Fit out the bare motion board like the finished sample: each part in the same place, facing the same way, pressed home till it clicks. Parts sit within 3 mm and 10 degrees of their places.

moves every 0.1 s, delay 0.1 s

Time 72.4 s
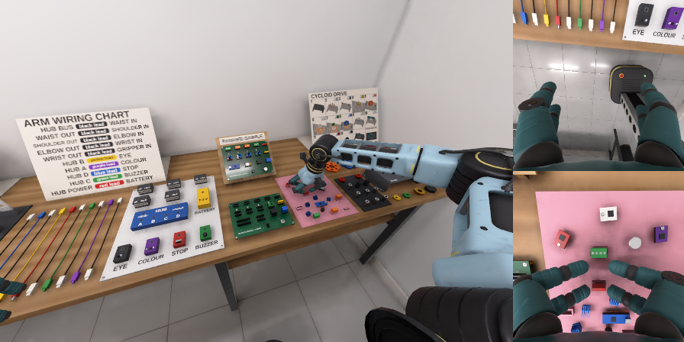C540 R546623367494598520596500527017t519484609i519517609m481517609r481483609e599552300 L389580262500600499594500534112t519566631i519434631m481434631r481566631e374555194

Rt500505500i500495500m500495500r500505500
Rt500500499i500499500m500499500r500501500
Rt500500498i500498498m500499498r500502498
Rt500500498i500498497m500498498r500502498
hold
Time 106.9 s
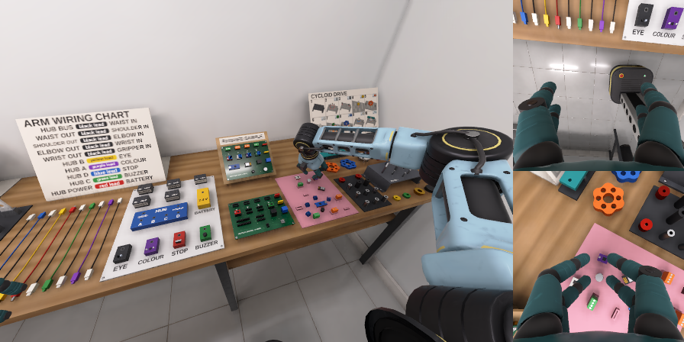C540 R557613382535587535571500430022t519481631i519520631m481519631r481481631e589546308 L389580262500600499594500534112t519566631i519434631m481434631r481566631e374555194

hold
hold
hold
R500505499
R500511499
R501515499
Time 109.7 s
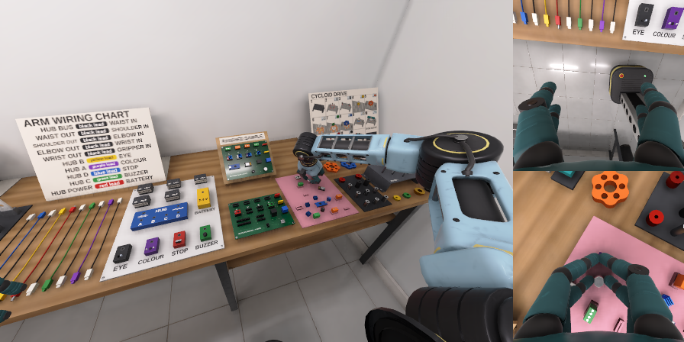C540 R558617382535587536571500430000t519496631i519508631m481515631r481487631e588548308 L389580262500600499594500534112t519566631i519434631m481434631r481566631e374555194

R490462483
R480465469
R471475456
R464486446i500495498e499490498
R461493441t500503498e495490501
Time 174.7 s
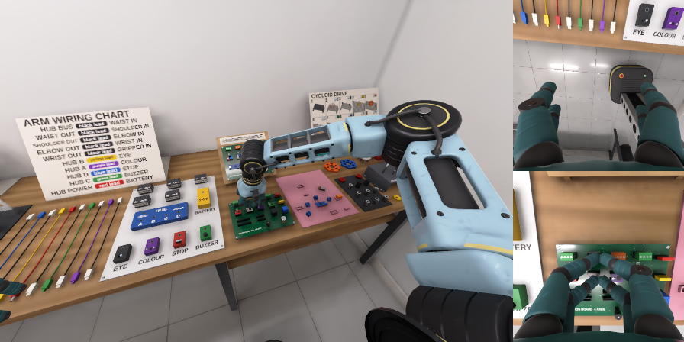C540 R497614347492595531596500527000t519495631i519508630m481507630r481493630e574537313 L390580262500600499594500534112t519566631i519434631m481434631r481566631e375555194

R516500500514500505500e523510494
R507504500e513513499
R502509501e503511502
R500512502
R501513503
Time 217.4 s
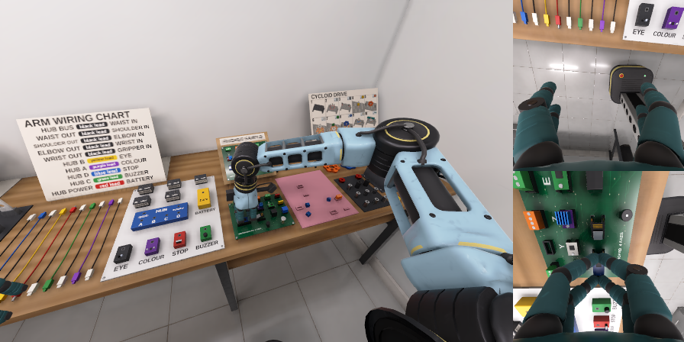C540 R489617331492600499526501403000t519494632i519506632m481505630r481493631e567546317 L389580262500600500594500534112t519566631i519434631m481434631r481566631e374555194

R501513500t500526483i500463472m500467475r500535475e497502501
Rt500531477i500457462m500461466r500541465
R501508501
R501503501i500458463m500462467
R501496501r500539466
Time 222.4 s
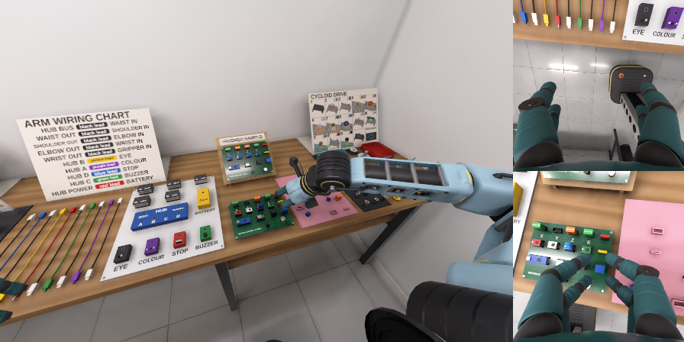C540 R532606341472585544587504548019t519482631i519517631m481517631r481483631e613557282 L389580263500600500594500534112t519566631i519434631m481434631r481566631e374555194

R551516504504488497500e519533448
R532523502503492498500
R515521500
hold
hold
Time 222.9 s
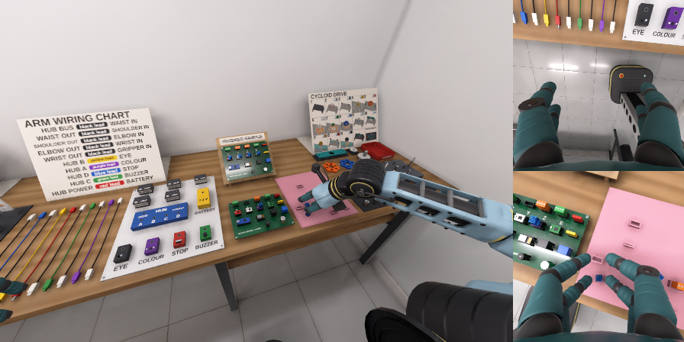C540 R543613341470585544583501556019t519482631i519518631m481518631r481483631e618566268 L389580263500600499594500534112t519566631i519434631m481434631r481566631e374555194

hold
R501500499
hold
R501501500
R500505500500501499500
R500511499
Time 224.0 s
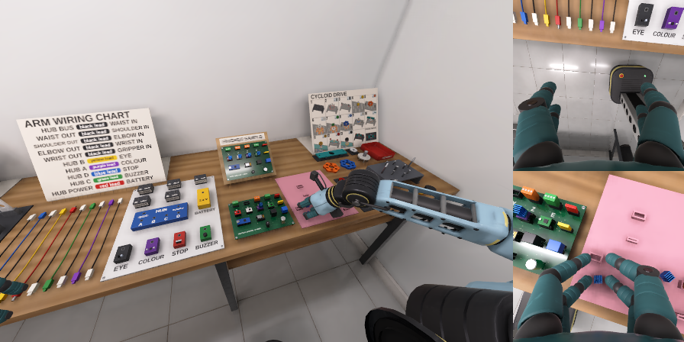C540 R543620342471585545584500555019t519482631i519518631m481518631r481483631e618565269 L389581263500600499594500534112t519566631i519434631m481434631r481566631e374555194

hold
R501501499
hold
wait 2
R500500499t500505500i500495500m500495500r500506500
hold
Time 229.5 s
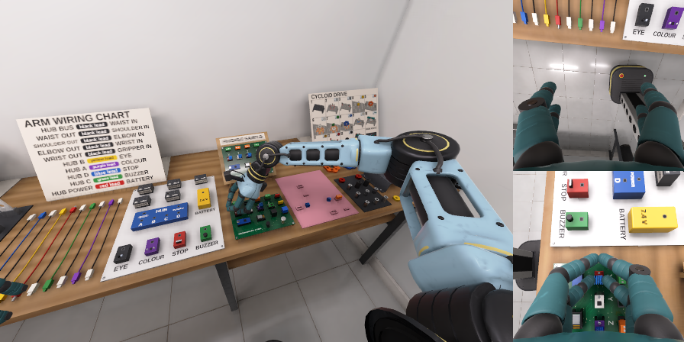C540 R481614338449585486474500597000t519494631i519507630m481513631r481487632e577551314 L389581262500600499594500534112t519566631i519434631m481434631r481566631e374555194

R501503500
hold
R501502500
hold
R501501499
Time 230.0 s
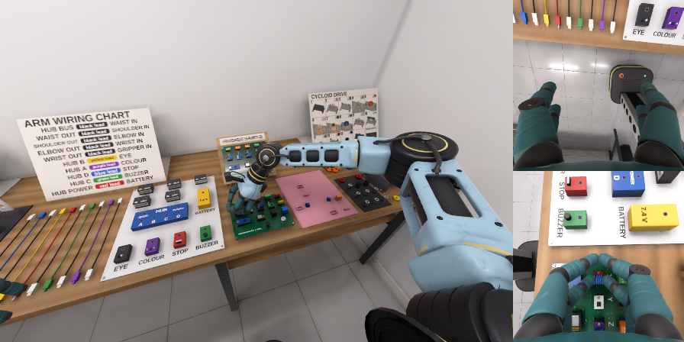C540 R481615338449585486475500597000t519494631i519507630m481512631r481487632e577552315 L389581262500600499594500534112t519566631i519434631m481434631r481566631e374555194

hold
hold
Rt500501499i500498499m500495498r500506498
Rt500496500i500503500m500499499r500501499
Rt500490501i500509501m500504500r500497500
Rt500489501i500510501m500505500r500495500
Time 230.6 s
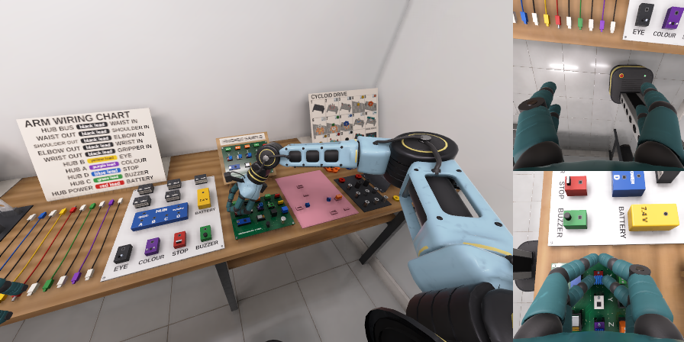C540 R481615338449585487475500597003t519490631i519509630m481514631r481487631e577552315 L389581262500600499594500534112t519566631i519434631m481434631r481566631e374555194

Rm500505500r500495500
Ri500505500m500503500
hold
hold
R501492500501502500500e501494499
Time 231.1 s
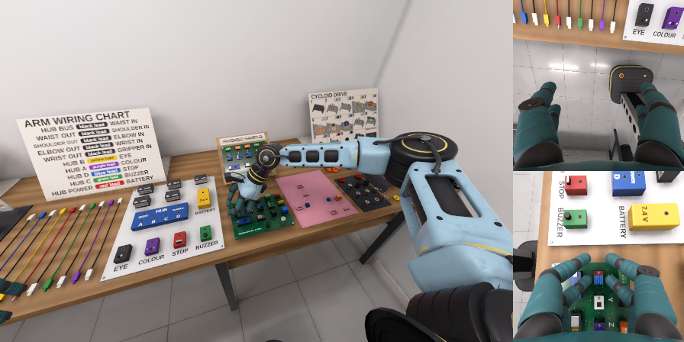C540 R481615338449585486475500597019t519482631i519518631m481518631r481482632e577552314 L389580262500600499594500534112t519566631i519434631m481434631r481566631e374555194

R502479500501505500500e504488497
R512473502501512500500e516484491
R529476505500520500500r500501500e532487483
R545484509500528500500e542490476
R553490511500534501500
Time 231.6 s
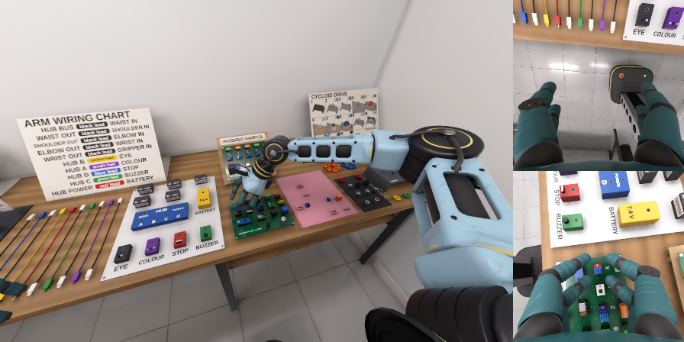C540 R489608340448585497494499600020t519482631i519518631m481518631r481482631e586547310 L390581262500600499594500534112t519566631i519434631m481434631r481566631e375555194

R554494511500538501500
R553495511500540501500
R552497510499541500500
R552498510499542500500
R552500510500542500500
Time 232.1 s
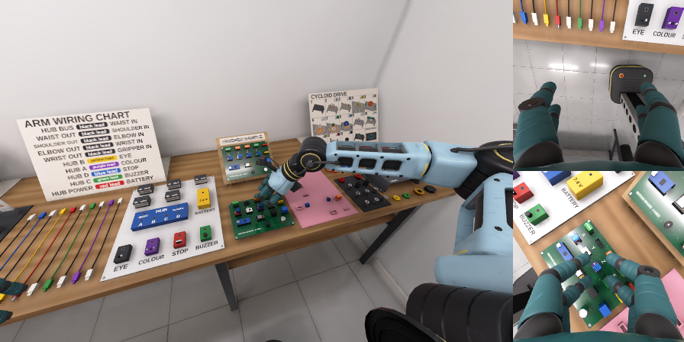C540 R510606345453585525546500589020t519482631i519518631m481518631r481483631e603549296 L389581262500600499594500534112t519566631i519434631m481434631r481566631e374555194

R552500511500542499500
R553502511500542499500
R555502511500542499500
R557503510500540499500
R559504510500538499500
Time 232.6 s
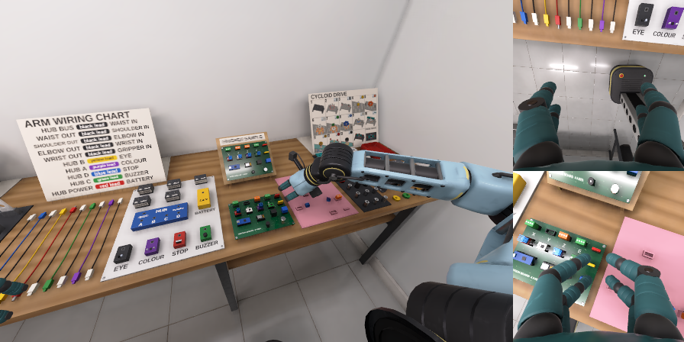C540 R531607350473585546587500550020t519482631i519518631m481518631r481483631e611556285 L389581263500600499594500534112t519566631i519434631m481434631r481566631e374555194

R552510509501532499500
R537519506501525499500
R521522503500516499500
R509516501500509499500
hold
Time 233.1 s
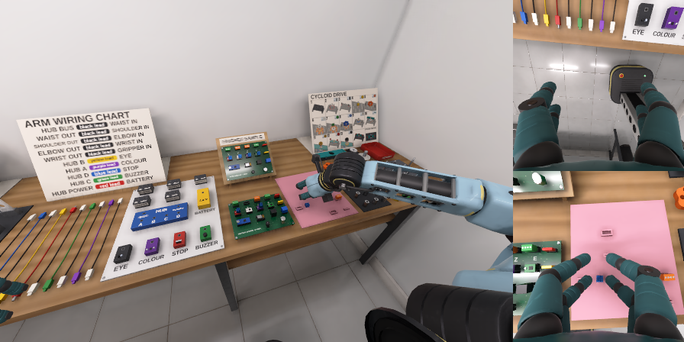C540 R545613352490585552598500519020t519482631i519518631m481518631r481483631e614559280 L389581263500600499594500534112t519566631i519434631m481434631r481566631e374555194

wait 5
R500500499
hold
hold
R500505498500501500500
R500511498500502501500
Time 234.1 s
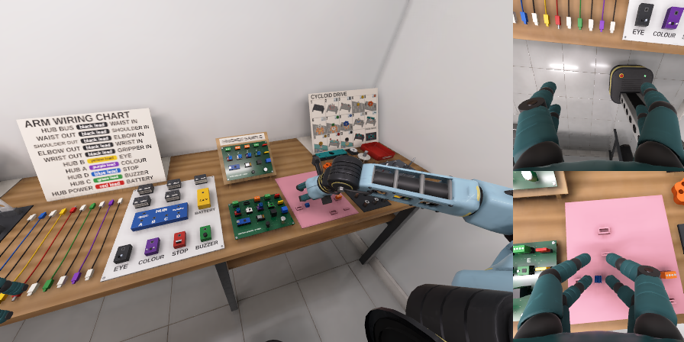C540 R545613352491585552598500518020t519482631i519518631m481518631r481483631e614559281 L389581263500600499594500534112t519566631i519434631m481434631r481566631e374555194

R500515498
R500516498
R500514499
R500511499
hold
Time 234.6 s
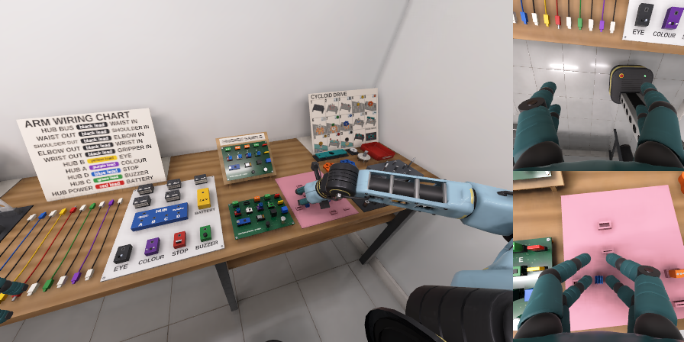C540 R545619352491585553599500517020t519482631i519518631m481518631r481484631e613559282 L389581263500600499594500534112t519566631i519434631m481434631r481566631e374555194

hold
Rr500497500
Rr500496501
Rr500495501
hold
Rt500506500i500495500m500495500r500501501
Rr500502501
Ri500495500m500495500r500503501
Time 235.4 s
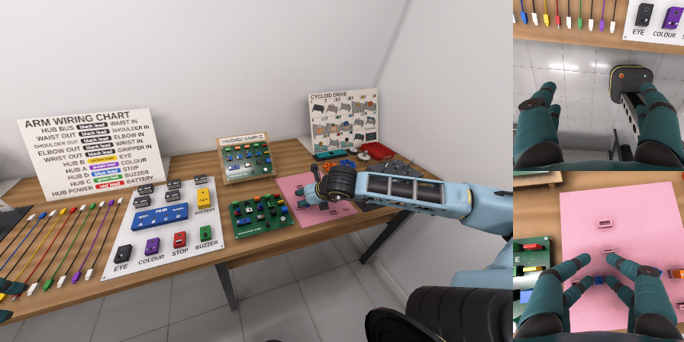C540 R545620352490585553599501517016t519484631i519516631m481517631r481485630e613559282 L389581263500600499594500534112t519566631i519434631m481434631r481566631e374555194

Rt500506500i500495500m500495500r500503501
Rt500506500i500495500m500494500r500504500
Rt500506500i500495500m500499500r500499500
Rt500505500i500495500m500500499
Ri500495500
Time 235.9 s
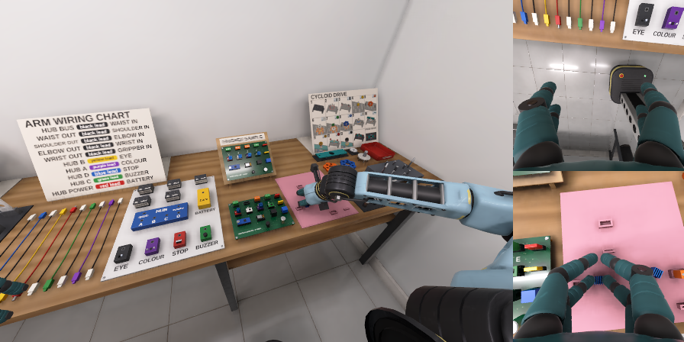C540 R545620352490585553599501517000t519493631i519509631m481513632r481487631e613559282 L389581263500600499594500534112t519566631i519434631m481434631r481566631e374555194

Rt500502499i500499499m500496498r500502499
Rt500504497i500494497m500491497r500507498
R501501499t500503498i500496498m500492498r500506499
Ri500496498
hold
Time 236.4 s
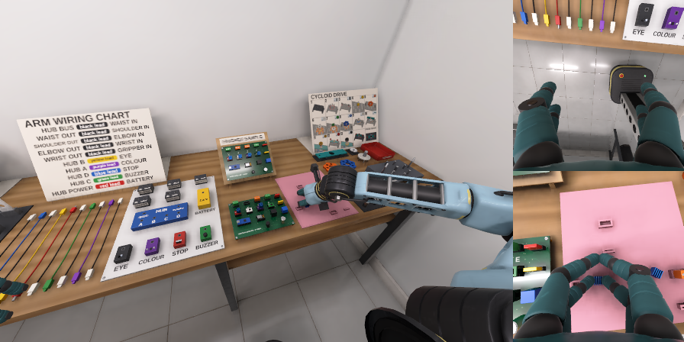C540 R545620352490585553599501517000t519495631i519508631m481512631r481487631e613559282 L389581263500600499594500534112t519566631i519434631m481434631r481566631e374555194

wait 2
R501499499
R501496499
R501492499
R501487499500501500500
R501477499500506500500
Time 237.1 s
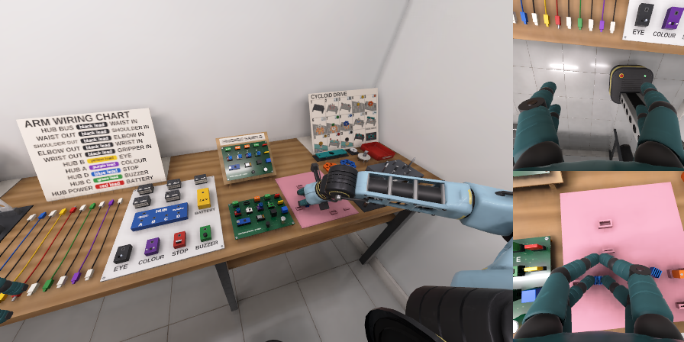C540 R545619352491585552599501517000t519495631i519508631m481512631r481486632e613559281 L389581263500600499594500534112t519566631i519434631m481434631r481566631e374555194

R499469500500514500500
R491468499500524500500
R481474499500532499500
R473483498501538499500
R468490497501541499500
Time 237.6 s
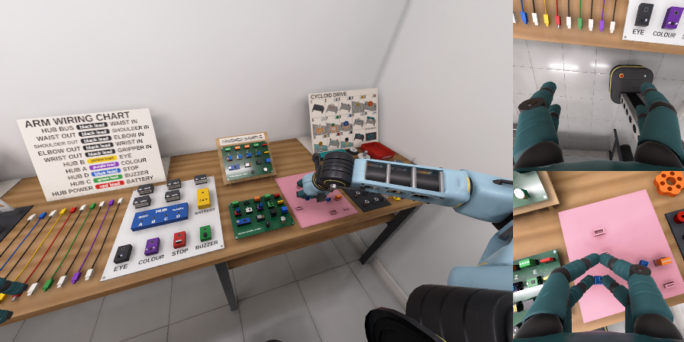C540 R541608352508585552599500485000t519495631i519508631m481512631r481486632e606553292 L389580263500600499594500534112t519566631i519434631m481434631r481566631e374555194

R467494496501543500500e438473554
R466496495501543500500t500502499
R466497495501544500500
R466499494501544500500
R464501494500543500500
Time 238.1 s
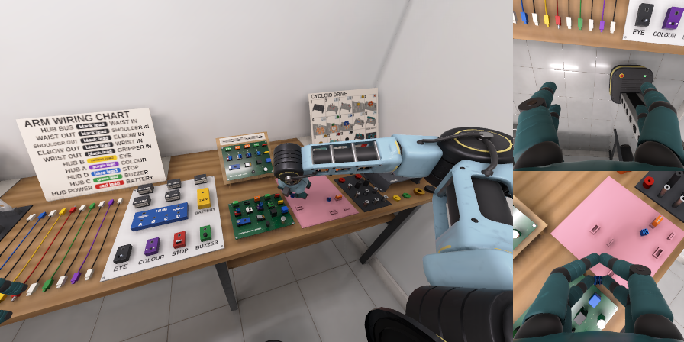C540 R529606351536585539573500431000t519495631i519508631m481512631r481486632e582545311 L389580262500600499594500534112t519566631i519434631m481434631r481566631e374555194

R464503494500541500500e435497521
R467508494500537500500e442495514
R473513494501532500500
R483517496501522500500
R491518498501513501500
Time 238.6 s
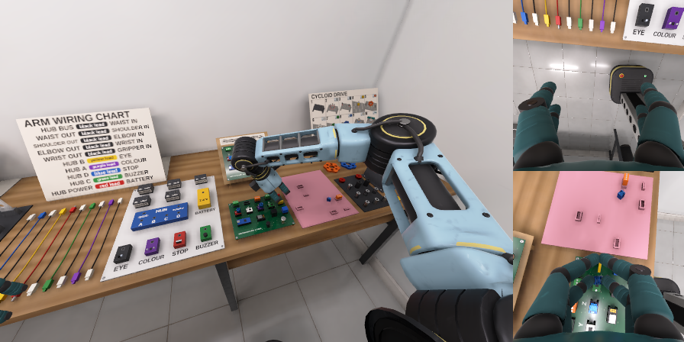C540 R518609348551584518534500406000t519495631i519508631m481512631r481486632e560545318 L390581262500600499594500534112t519566631i519434631m481434631r481566631e375555194

R497514499500506501500
R500508499
hold
Ri500497499
hold
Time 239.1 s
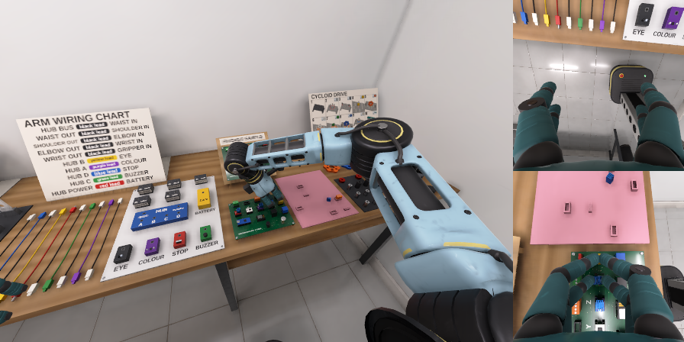C540 R516614348551585514526500404000t519495631i519508631m481512631r481486632e558547318 L390581262500600499594500534112t519566631i519434631m481434631r481566631e374555194

hold
hold
hold
R502500499
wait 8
R501500499
R501501498500499501500
R501502498
R501503498
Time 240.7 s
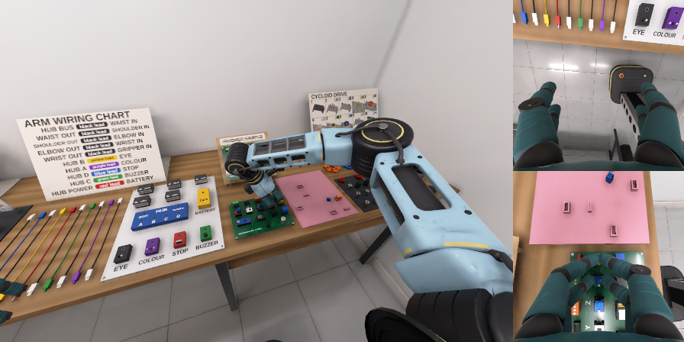C540 R516614348551585515527500404000t519495631i519508631m481512631r481487632e559547318 L390581262500600499594500534112t519566631i519434631m481434631r481566631e374555194

R501503499
R501503499
hold
hold
hold
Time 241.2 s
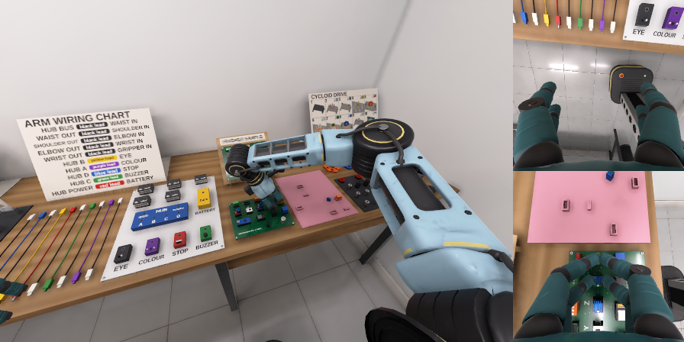C540 R516615348551585515527500404000t519495631i519508631m481512631r481487632e559547319 L389581262500600499594500534112t519566631i519434631m481434631r481566631e374555194

hold
hold
Rr500505498
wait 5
Rt500498500i500501500m500498499r500503499
Rt500491500i500506500m500503499r500499499
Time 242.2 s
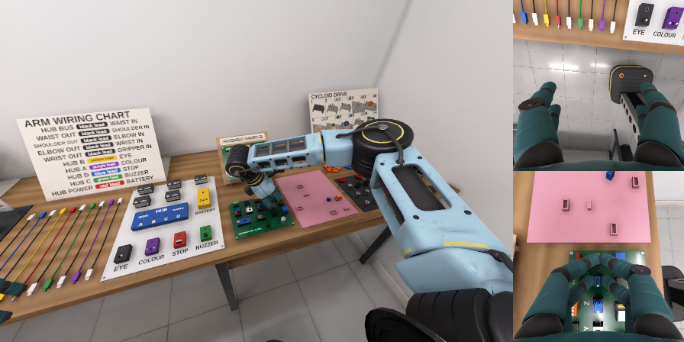C540 R516615348551585515527500404000t519495631i519508631m481511631r481487631e559547319 L390581262500600499594500534112t519566631i519434631m481434631r481566631e374555194

Rt500488501i500510501m500505500r500496500
Rm500505500
Rt500495500i500505500m500504500
Rm500502500
hold
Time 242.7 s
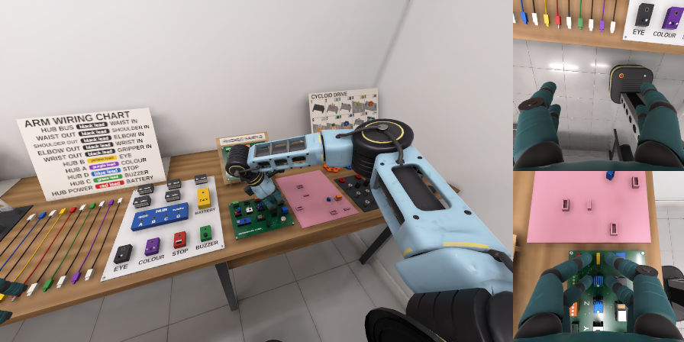C540 R516615348551585515527500404018t519483631i519517631m481517631r481483631e559547319 L390581262500600499594500534112t519566631i519434631m481434631r481566631e374555194

hold
R501499500
R502495500
R503483501
R510473501500500501500
R531474505500500502500
R554481508499500503500
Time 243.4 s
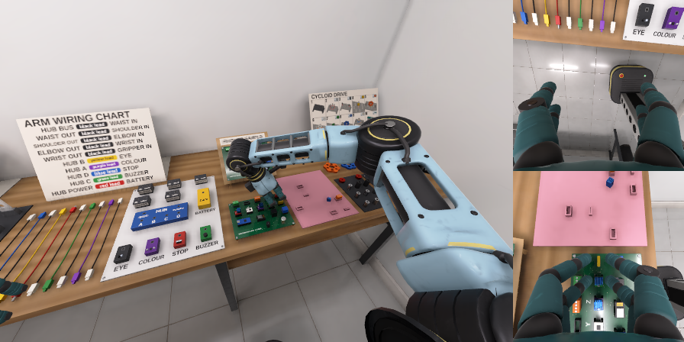C540 R519609348550585515528501404018t519483631i519517631m481517631r481483631e563544317 L390581262500600499594500534112t519566631i519434631m481434631r481566631e375555194

R571489511499500504500
R578493512498500505500
R580496512498500506500
R581499512498500506500
R581502512498501506500
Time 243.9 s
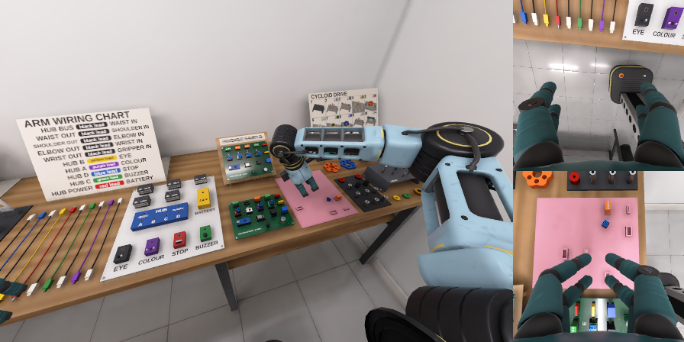C540 R548606353543589513528501404018t519483631i519517631m481517631r481483631e590546307 L389580262500600500594500534112t519566631i519434631m481434631r481566631e374555193

R581504512498501505500e550515461
R580505512498500505500e542515462
R574508511499500504500
R554516507
R533522504500500501500
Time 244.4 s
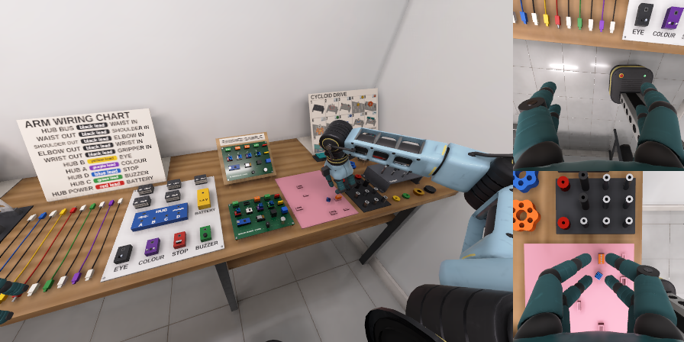C540 R577609357536593511527501404018t519483631i519517631m481517631r481483631e606553292 L389581262500600499594500534112t519566631i519434631m481434631r481566631e374555194

R515519502
hold
R502504499
hold
hold
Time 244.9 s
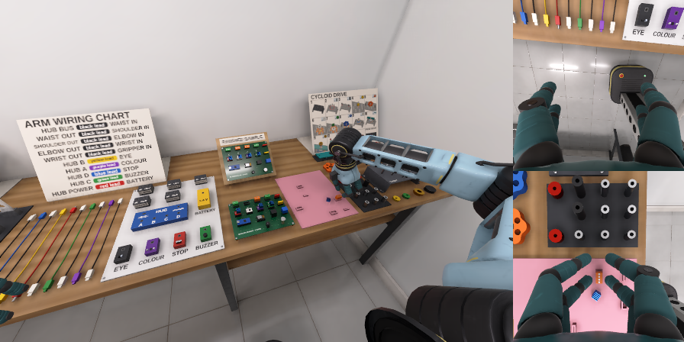C540 R581614358536593511527501404018t519483631i519517631m481517631r481483631e607554291 L389581262500600499594500534112t519566631i519434631m481434631r481566631e374555194

hold
hold
hold
R499499499
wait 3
R500500500
R499503499
R499507499
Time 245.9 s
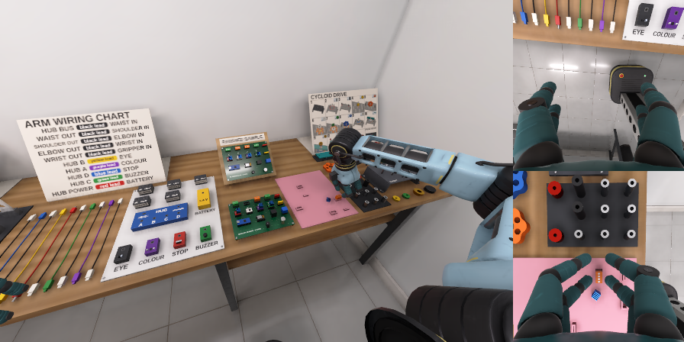C540 R581614358536593511527501404018t519483631i519517631m481517631r481483631e607554291 L389581262500600499594500534112t519566631i519434631m481434631r481566631e374555194

R499511499
R499513499
R500512499
R500509499
hold
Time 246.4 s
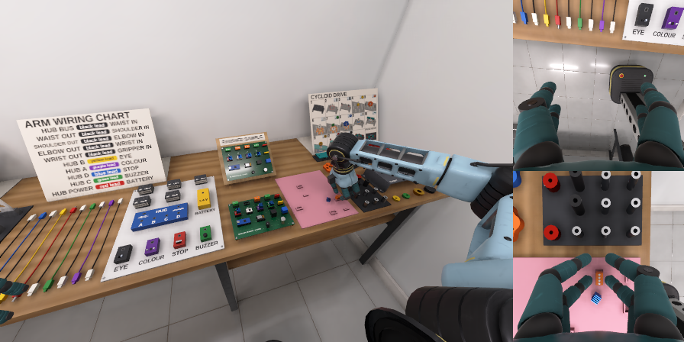C540 R581619358536593511527501404018t519483631i519517631m481517631r481483631e607555292 L389581262500600499594500534112t519566631i519434631m481434631r481566631e374555194

hold
hold
hold
Rt500504500i500495500m500495500r500506500
hold
Rt500504500m500495500
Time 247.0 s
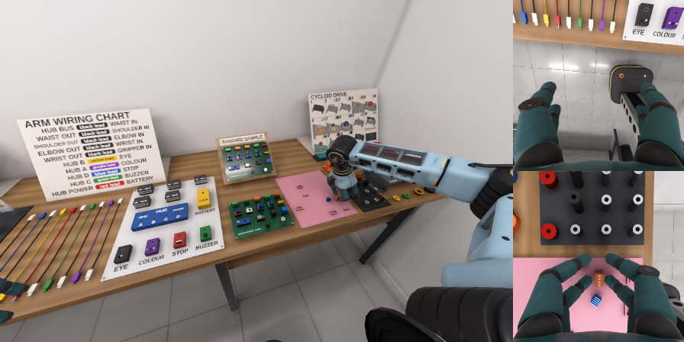C540 R581620358536593511527501404014t519484631i519515631m481516631r481485631e607555292 L389581262500600499594500534112t519566631i519434631m481434631r481566631e374555194

Rt500505500i500495500m500495500r500506500
Ri500495500m500499500r500501500
Rt500505500m500500499
Rt500505500i500495500m500500499r500500499
Rt500505500i500495500
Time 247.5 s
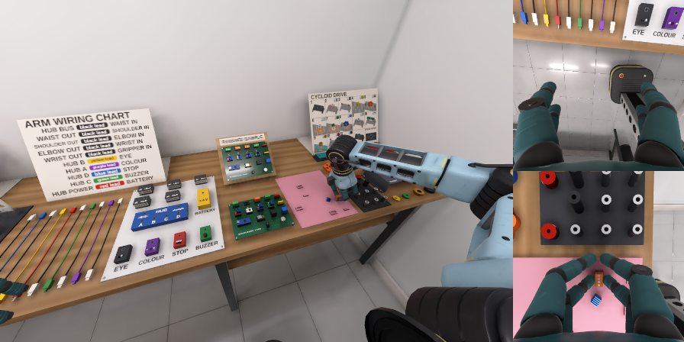C540 R581620358536593511527501404000t519492631i519508631m481514631r481487632e607555292 L389581262500600499594500534112t519566631i519434631m481434631r481566631e374555194

R500498499t500500499i500499500m500498500r500504499
R500486499t500506496i500489494m500486495r500515494
R498473498t500501498i500496497m500494498r500508497
R485465497t500512494i500482489m500479490r500522489
R468464496t500507497i500489494m500486494r500515493
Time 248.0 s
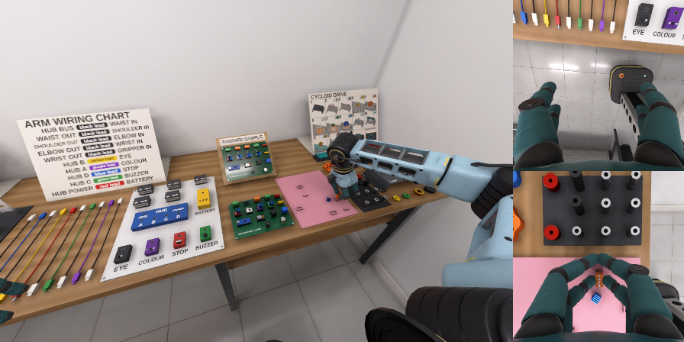C540 R580615358536593511527501404000t519493630i519506630m481513631r481489631e607554291 L389581262500600499594500534112t519566631i519434631m481434631r481566631e374555194

R449473496t500501500i500498499m500495498r500505498e477482524
R436482495i500499499e468480531
R429490494t500499500e461480534
R426493493i500498499e456482534
R424496492t500501500
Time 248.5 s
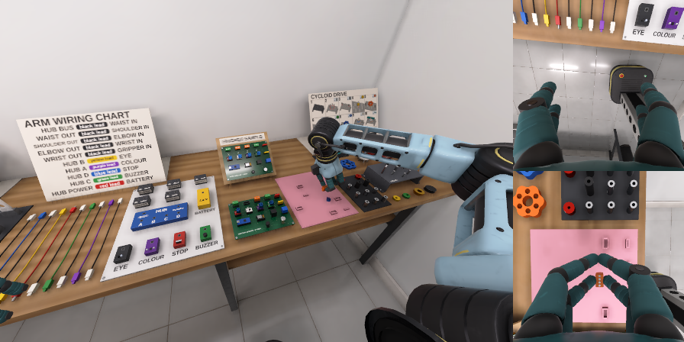C540 R556605356536592511527501404000t519492630i519506630m481514631r481489631e595547303 L389580262500600499594500534112t519566631i519434631m481434631r481566631e374555194

R423497492500501501500
R423499492t500513494i500482490m500478489r500521489
R423502492t500516491i500476486m500472485r500527484
R423503492t500509495i500485492m500481491r500518491
R423505493t500501499i500496498m500492497r500508497
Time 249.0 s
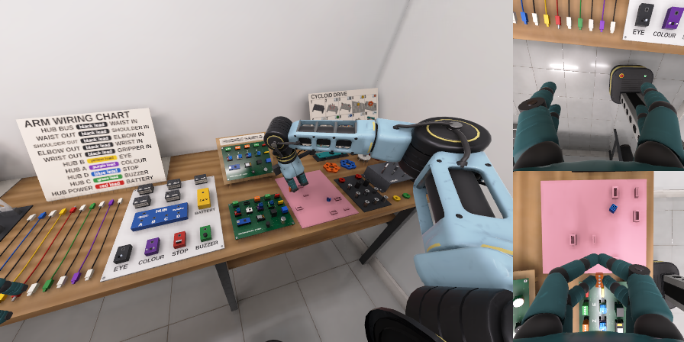C540 R528605355537592511526501404000t519495629i519505629m481512631r481490631e573543315 L389581262500600499594500534112t519566631i519434631m481434631r481566631e374555194

R423505493t500498501i500501500m500496499r500505499e431500512
R426506493500500501500t500499500
R437511493
R452517494t500505497i500492496m500487495r500513494
R471522496t500516491i500475484m500470483r500529482
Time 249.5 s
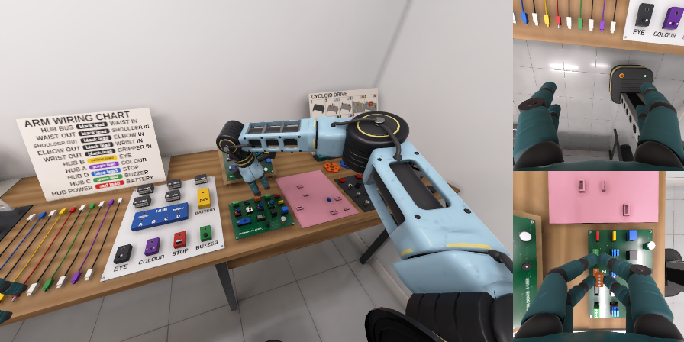C540 R500607353537592510526500403000t519492630i519507630m481514631r481489632e548545318 L390581262500600499594500534112t519566631i519434631m481434631r481566631e375555194

R486522498t500525483i500464470m500458468r500541467
R495516499t500520487i500470477m500463475r500536474
Rt500514492i500479485m500471483r500529482
R501503500t500507496i500487492m500479490r500520489
Rt500500499i500497497m500489495r500511495
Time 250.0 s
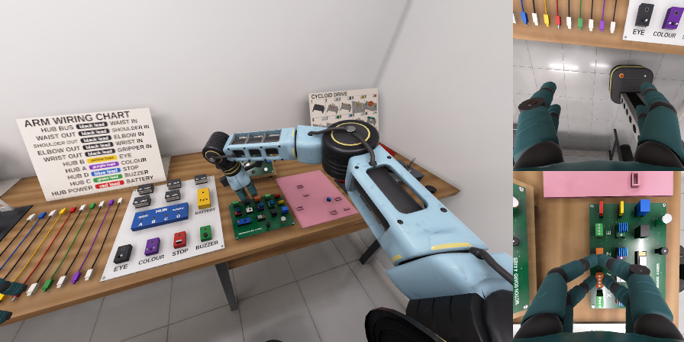C540 R494614352536593510526501403000t519494628i519504628m481512631r481491631e544548318 L390580262500600499594500534112t519566631i519434631m481434631r481566631e374555193

Rt500496501i500504501m500496498r500504498
Rt500496501
hold
Rt500504499i500494497m500487495r500513495
Rt500517492i500476485m500470484r500529483
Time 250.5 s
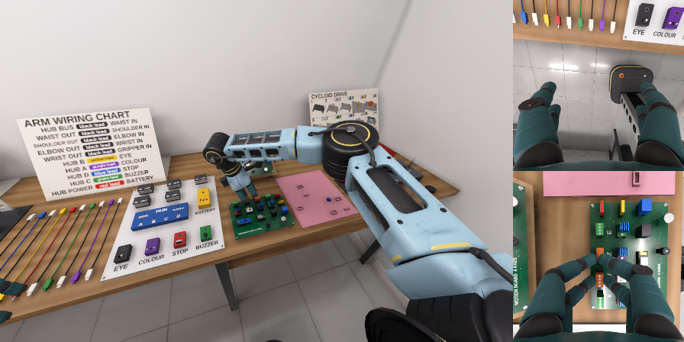C540 R494614352536593511526501404002t519490629i519508629m481514631r481489631e544548319 L390580262500600499594500534112t519566631i519434631m481434631r481566631e375555194

R502499499t500526483i500464471m500458469r500541468
Rt500523485i500469475m500460471r500539470
Rt500516490i500477483m500467479r500533478
Rt500510495i500485490m500475486r500525486
Rt500503498i500493496m500483492r500516492
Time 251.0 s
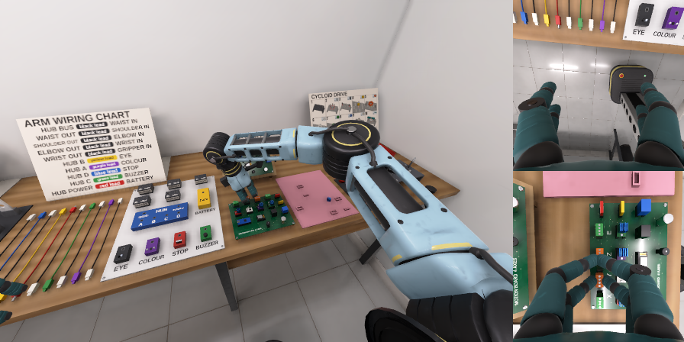C540 R494614352536593511526501404000t519493628i519504627m481513631r481490631e545548319 L390580262500600499594500534112t519566631i519434631m481434631r481566631e375555194

Rt500497501i500503501m500493497r500507497
Rt500495502i500506502m500496498r500505498
Rr500505498
Rt500502500i500497499m500489496r500511496
Rt500516492i500478487m500472485r500527484
Rt500526484i500465473m500459471r500540470
